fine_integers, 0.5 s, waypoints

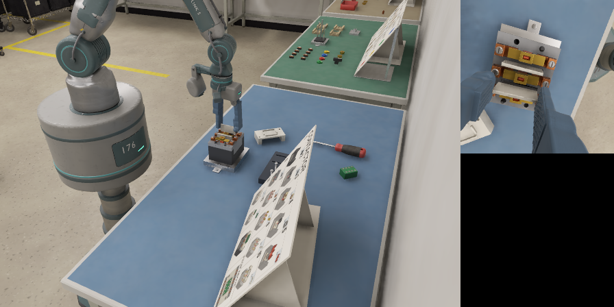R 418 168 123, -5 -1 -100, -99 -11 5, 50. Base. Camera 1017 -691 732, -45 69 -57, 84 54 -2
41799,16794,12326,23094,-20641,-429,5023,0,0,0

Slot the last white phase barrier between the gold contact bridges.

41744,16757,11687,23078,-20634,-441,4086,-16,18,1
